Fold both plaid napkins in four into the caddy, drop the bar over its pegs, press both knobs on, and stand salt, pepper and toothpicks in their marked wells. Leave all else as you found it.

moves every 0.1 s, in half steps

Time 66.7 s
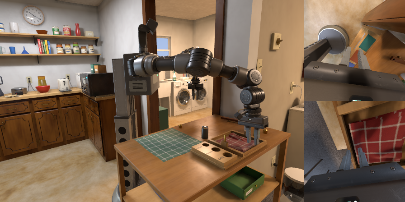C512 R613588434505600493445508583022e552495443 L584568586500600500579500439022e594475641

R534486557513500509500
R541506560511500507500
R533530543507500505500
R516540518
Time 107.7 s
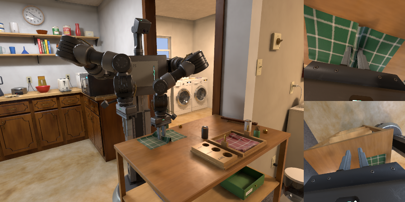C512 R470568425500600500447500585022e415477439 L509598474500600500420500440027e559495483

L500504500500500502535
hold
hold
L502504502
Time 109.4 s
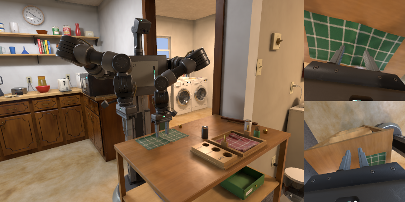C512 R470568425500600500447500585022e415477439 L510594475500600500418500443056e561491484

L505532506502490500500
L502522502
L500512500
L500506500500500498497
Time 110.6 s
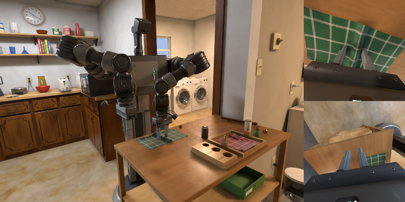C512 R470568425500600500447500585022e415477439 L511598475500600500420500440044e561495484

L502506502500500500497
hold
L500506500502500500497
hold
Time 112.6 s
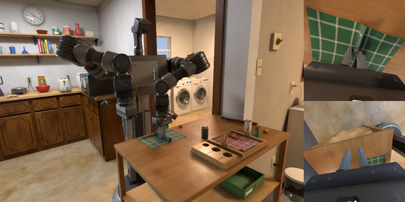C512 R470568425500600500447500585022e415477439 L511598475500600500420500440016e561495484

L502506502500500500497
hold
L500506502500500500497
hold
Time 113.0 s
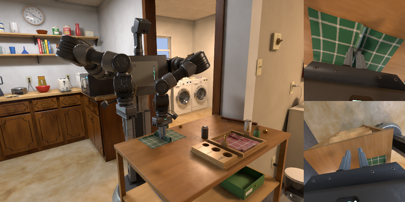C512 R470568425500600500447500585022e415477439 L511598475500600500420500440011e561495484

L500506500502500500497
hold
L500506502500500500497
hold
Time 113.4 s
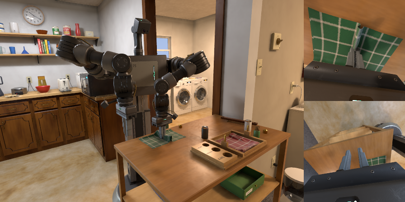C512 R470568425500600500447500585022e415477439 L511598475500600500420500440003e561495484

L502506502
hold
hold
L502474502502500498507
L502440502
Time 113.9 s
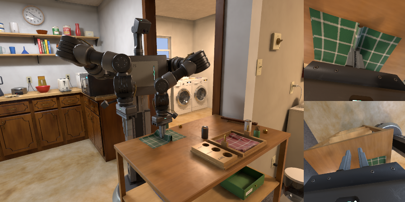C512 R470568425500600500447500585022e415477439 L511595475500600500420500440003e561494484

L500414500e505426510
L498406500e505420514
L500406502e510424517
L500406500e512426521
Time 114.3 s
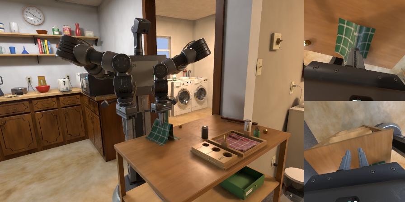C512 R470568425500600500447500585022e415477439 L511576475501600500420501440003e563479487

R500500500 L500414500
L500424500
L500452502
L500480500
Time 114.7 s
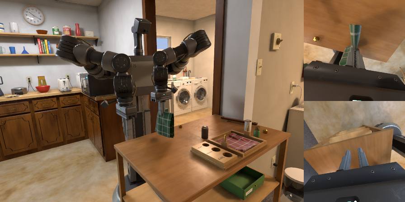C512 R470568425500600500447500585022e415477439 L511563476501600500420501440003e564468490

hold
hold
hold
hold
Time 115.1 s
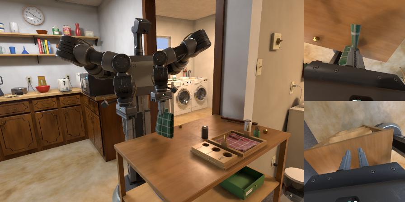C512 R470568425500600500447500585022e415477439 L511563475501600501420501440003e564468490

hold
L500500502
L500500502
hold
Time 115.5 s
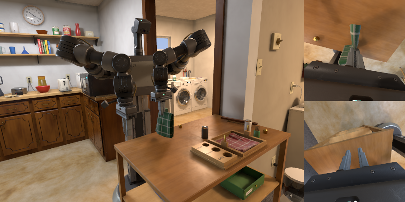C512 R470568425500600500447500585022e415477439 L511563475501600501420501440003e564468490

hold
hold
hold
hold
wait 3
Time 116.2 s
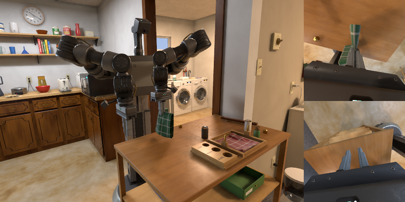C512 R470568425500600500447500585022e415477439 L511563475501600501420501440003e564468490

hold
hold
L516480502500492500500
L536460502500482500500
L557452502500472502500
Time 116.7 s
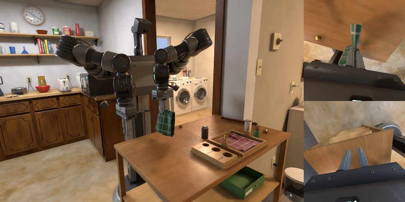C512 R470568425500600500447500585022e415477439 L512561475501600500422501438003e567466492

L571458503500464500500
L575464504500462500500
L577464502500460500500e563474544
R500500500 L575462502500460500500
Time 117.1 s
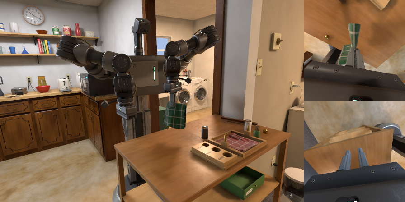C512 R470568425500600500447500585022e415477439 L528552476500600500442500419003e581461500

L575464502500460500500
L577468502502460498500e549470549
L579472502502462500500e542466552
L579478502500462500500
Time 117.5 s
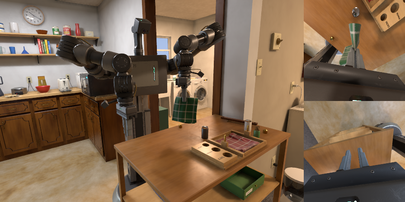C512 R470568425500600500447500585022e415477439 L544545477500600501466501406003e591455510

L579484502500460500500
L581490504500460498500
L585496503500462498500
L585500503500460500500e541502542
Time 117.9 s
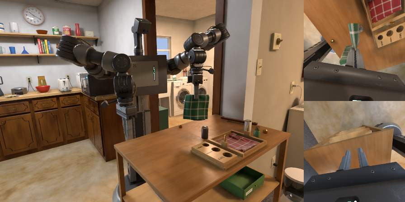C512 R470568425500600500447500585022e415477439 L560543477500600500493500400003e601456519

L583500501500460500500e531490543
L579502502500460500500e526492539
L573508502500462498500
L559526502500462498500
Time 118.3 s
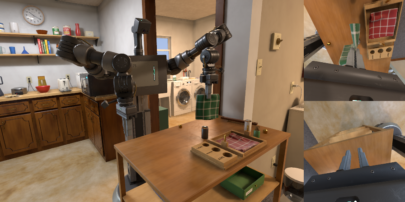C512 R470568425500600500447500585022e415477439 L576544478499600500520501402003e608456528

L540546500500460498500
L520566498500460500500
L510576495500462500500
L510576483500470500500
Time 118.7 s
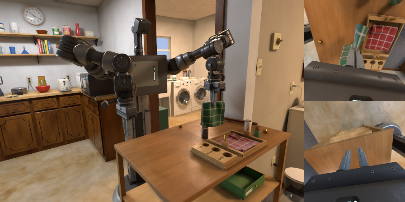C512 R470568425500600500447500585022e415477439 L581556478500600501546501411003e612464526

L519568470500478500500
L528556457498488500500
L535546448
L536542444
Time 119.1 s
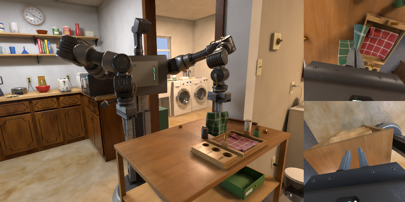C512 R470568425500600500447500585022e415477439 L587568470499600501555501417003e611473520

L535538446
L536538442
L541538435
L541534435e471544457
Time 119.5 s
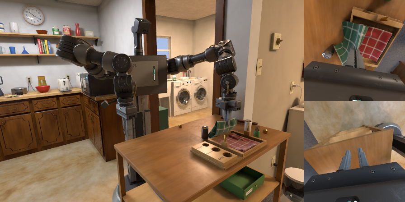C512 R470568425500600499447500585022e415477439 L594576458499600501555501417003e607480513

L538528438e470542459
L536528440
L538530440
L536536444
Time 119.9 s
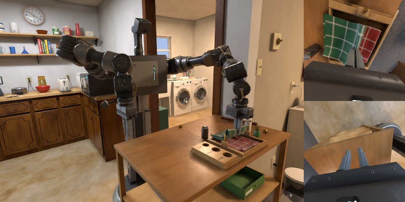C512 R470568425500600499447500585022e415477439 L602582446499600501555501417003e600489504

L531540450e445564454
L522542463e452566463
L512540479500500498519
L505528489
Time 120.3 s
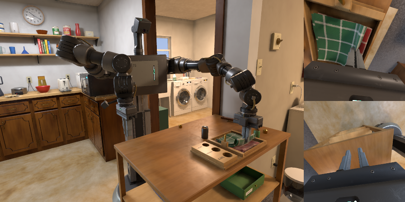C512 R470568425500600500447500585022e415477439 L607589439499600500555501417003e590501496

hold
hold
hold
hold
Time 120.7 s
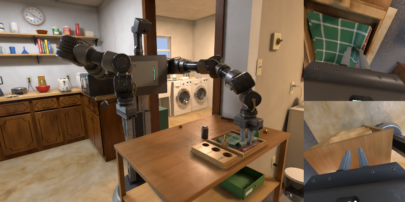C512 R470568425500600500447500585022e415477439 L607591438500600500555500417022e589502495

L502498498
L507494491496500498500
L512488481491500495500
L519488472487500491500
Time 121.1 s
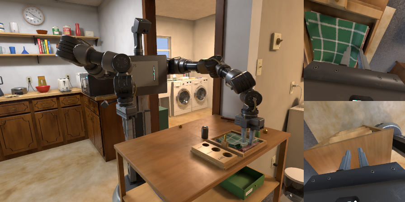C512 R470568425500600500447500585022e415477439 L609590436501600498555497417022e589502495

L521490468485500492500
L514496478
hold
hold
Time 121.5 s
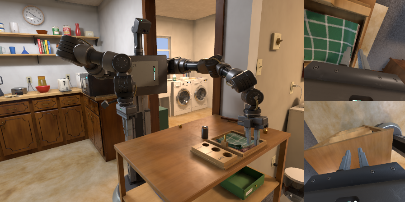C512 R470568425500600500447500585022e415477439 L611589432505599491555490417022e590502495

L500500500500500498500
hold
hold
L476480503502500502500
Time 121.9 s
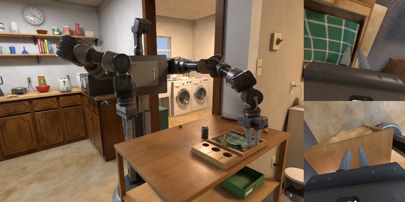C512 R470568425500600500447500585022e415477439 L611589432506599491555489417022e590502495

L452466503507500505500
L431476493509500505500
L426506488509500505500
L448534487
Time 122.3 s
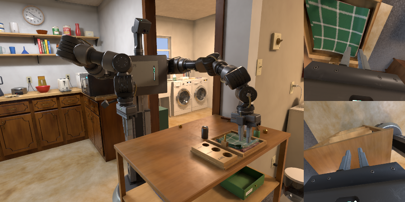C512 R470568425500600500447500585022e415477439 L600586431503600496555495417022e584499492

L477548494502500502500
L498536500
L502516502
hold
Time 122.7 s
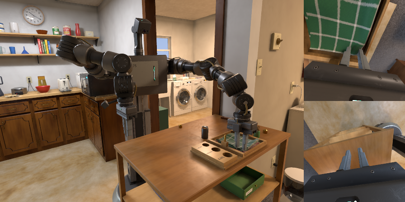C512 R471568425500600500447500585022e415477439 L597592430502600497555496417022e580505490

L498500500
hold
L498500498
R500500500 L500500500
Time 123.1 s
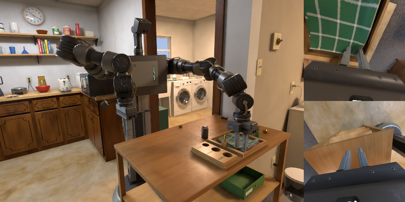C512 R470568425500600500447500585022e415477439 L597592430502600497555496417022e580505490

hold
L502494502
R500500498500496500500 L500468500
R498500496500492500503 L500440500
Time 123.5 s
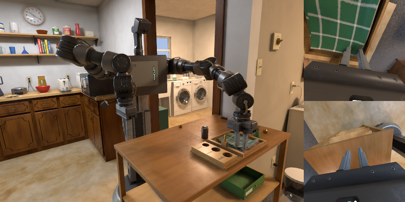C512 R470568425500600500447500585022e415477439 L597592430502600497555496417022e581503490

R497500494500490500500 L496418502502500502500
R495500494500492500504 L489416507504500502500
R495500494500492500500 L477430510504500504500
R495500492500492500500 L467452514506500503503
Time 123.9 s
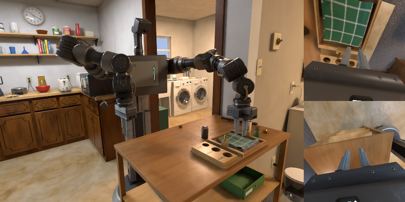C512 R470568424500600500441500581026e415477439 L595575431501600498555498417022e582492491

R497498492500492500500 L444472522
R497498494500492500503 L421480530502500502504e533460523
R497500494500492500500 L400482539e533450527
R496500496500490500500 L390482544e514450519
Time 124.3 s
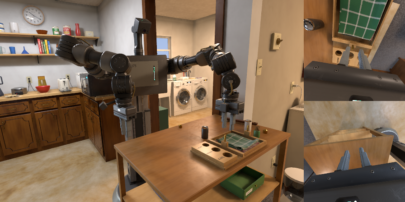C512 R469568422500600500437500577029e415476439 L581570436500600500555500417026e586485495

R495500494500490500500 L382482547
R495500492500492500503 L384484544500500500504e486464501
R497500492500492500500 L384484544e477470496
R497500494500492500500 L386486544e471478491
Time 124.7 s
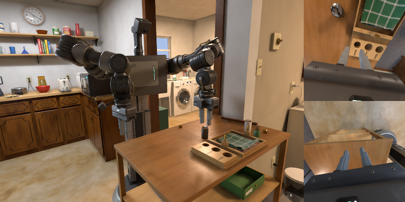C512 R468568421500600500432500573032e415476439 L558567444501600500555499417030e585477496

R497498494500492498500 L384486544e466490485
R497498494498492498500 L386484544502500502504e456482485
R495500494498492500500 L386484544e446482482
R495500492500488500508 L386484544e442482482
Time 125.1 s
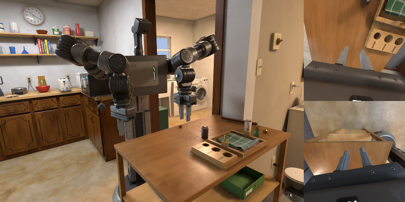C512 R468568420500600499428501569032e414476439 L535563453500600500555500417034e576474493

R492500485500478500500 L384486544e438488480
R488500477500470500514 L388486542500500502504e430482483
R485500471500464500500 L392484542e426480486
R485498473500464500500 L401486537500500500500
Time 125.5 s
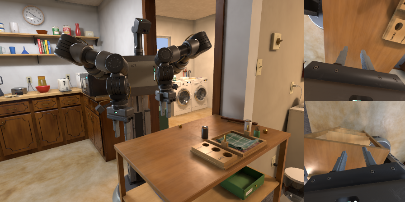C512 R466568416500600500416500554046e414475439 L512561461500600500555500417038e563470489

R490500483500476500500 L438492525
R497500492 L477498510
hold
L504500500
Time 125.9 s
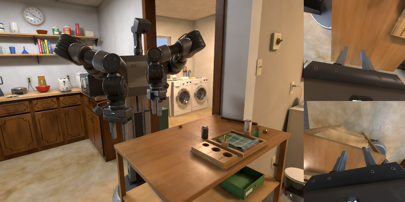C512 R464568413500600500411500545046e414475439 L504560464500600500555500417038e557469488

hold
hold
hold
R496500502 L498498498
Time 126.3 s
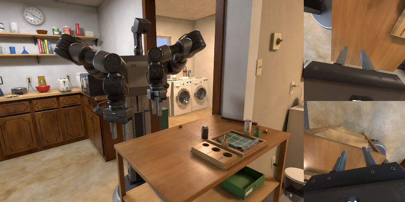C512 R464568413500600500411500545046e414475439 L504559464500600500555500417038e557469488

R496500502
hold
R500498500
hold
hold
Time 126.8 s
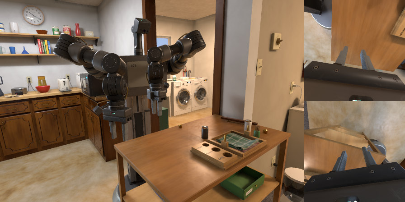C512 R464568413500600500411500545046e413475439 L504559464500600500555500417038e556469488

B500500501
B500500507
B500500515
B500500525
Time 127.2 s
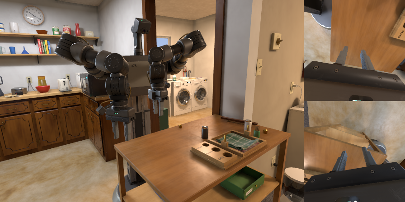C512 R468568413500600500410500543046e416475438 L506559465500600500558500418038e558469490

R504500502 L504500502 B500500532
B500500540
R504500502 B500500547
B500500554
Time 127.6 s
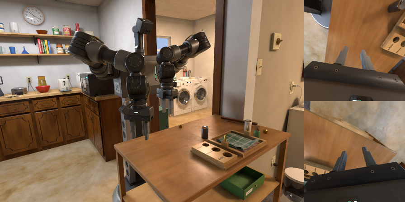C512 R488568414500600500405500531046e431475433 L520559470500600500567500426038e567469500

R502500502500498500500 B500500560
L502500502 B500500566
B500500571
R502498500 B500500576
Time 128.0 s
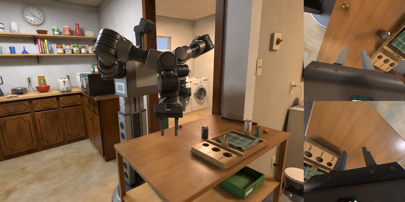C512 R519568420500600500401500511046e458475427 L539559481500600500581500441038e578469519

R502498502 B500500578
B500500581
B500500584
B500500584
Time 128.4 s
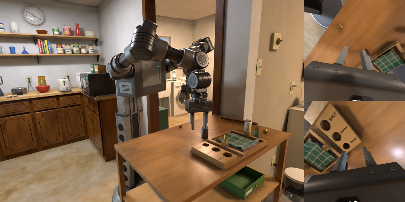C512 R549568433500600500401500490046e492475428 L556559497500600500591500459038e587469546

L500500502500498500500 B500500586
B500500584
B500500582
L498498500 B500500580
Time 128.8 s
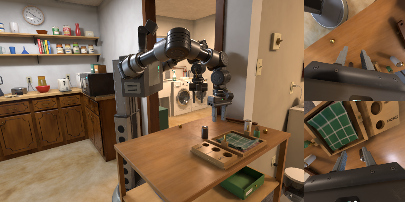C512 R585568460500600500407500462046e527475437 L573560523500600500599500487038e590469575

B500500578
B500500574
B500500570
B500500565
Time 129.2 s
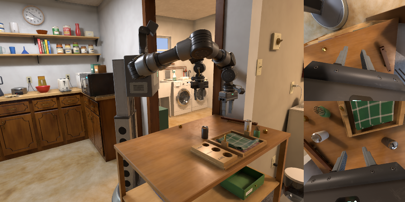C512 R606568487500600500418500443046e556475453 L580559546500600500600500509038e586469601

B500500558
L498500498 B500500551
R498500496 B500500545
B500500538
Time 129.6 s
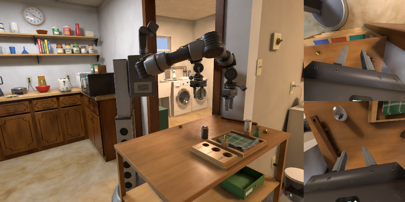C512 R616568507500600500427500432046e573475467 L583559562500600500597500523038e579469618

L500500498500502500500 B500500530
B500500523
B500500514
R500500496
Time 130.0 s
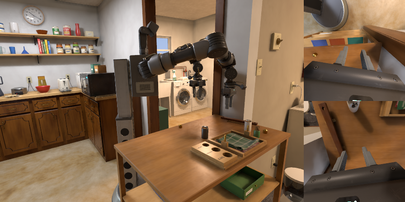C512 R620568515500600500431500428046e580475474 L583559568500600500596500528038e576469625

hold
hold
hold
L500500500
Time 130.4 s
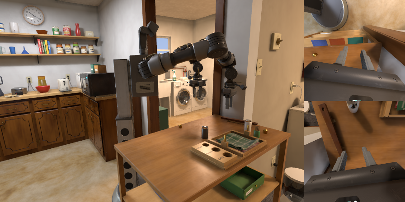C512 R620568515500600500431500428046e580475474 L583559568500600500596500528038e576469625

hold
hold
hold
R530516503
R563532505
